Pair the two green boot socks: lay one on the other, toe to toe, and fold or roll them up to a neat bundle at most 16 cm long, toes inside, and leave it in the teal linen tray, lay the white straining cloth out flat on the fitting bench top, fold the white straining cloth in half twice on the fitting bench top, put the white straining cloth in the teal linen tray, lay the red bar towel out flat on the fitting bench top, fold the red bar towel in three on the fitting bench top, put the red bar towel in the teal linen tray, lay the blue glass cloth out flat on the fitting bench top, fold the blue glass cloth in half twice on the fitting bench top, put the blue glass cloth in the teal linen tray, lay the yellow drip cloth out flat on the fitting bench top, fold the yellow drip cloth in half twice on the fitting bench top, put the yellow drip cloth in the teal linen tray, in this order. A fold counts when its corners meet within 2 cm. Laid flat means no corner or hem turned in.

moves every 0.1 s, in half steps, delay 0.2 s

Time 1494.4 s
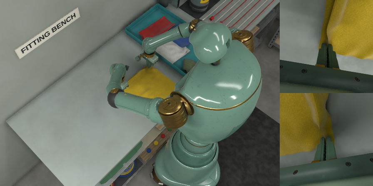C561 R521893516501600500428501569002e590799510 L476892471499600500570501429002e486799402

R492488423491484504514 L575484513506514491507
R491486422491484504506 L575484516
R487484420491484504497 L576482518507516492504
R486484418 L577480519
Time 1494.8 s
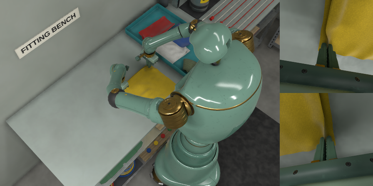C561 R521894517501600500428501569015e590799510 L476893471499600500570501429008e487800402

R483484418491482504507 L576476521506516491505
R483484418 L577478522506516491500
R483484415489482506505 L580480523506518491506
R484484412 L584482522
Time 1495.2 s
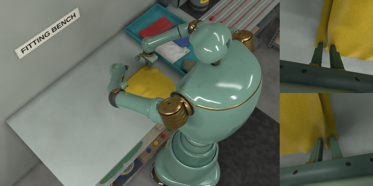C561 R520894517501600500428501569018e588800509 L475893472499600500570501429017e488800403

R481484409488482507506 L585480523508518491505
R479482406 L586480525
R479482403489482506505 L586480525507518490505
R480482400 L590480527
